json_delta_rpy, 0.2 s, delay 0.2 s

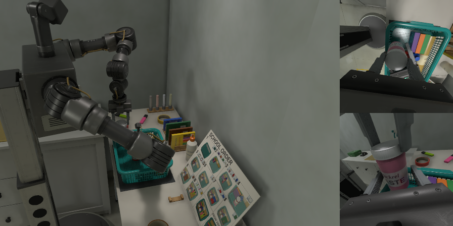R 334 -4 992, -34 93 -17, 94 34 1, 76. L 335 -3 1065, 0 0 -100, 96 -27 0, 58. Base. Camera 37 -1157 1820, 38 77 -51, 91 -42 4

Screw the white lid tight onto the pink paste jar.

{"right": {"position": {"x": 0.1, "y": -0.4, "z": -0.3}, "grip": 0.64}, "left": {"grip": 0.43}}
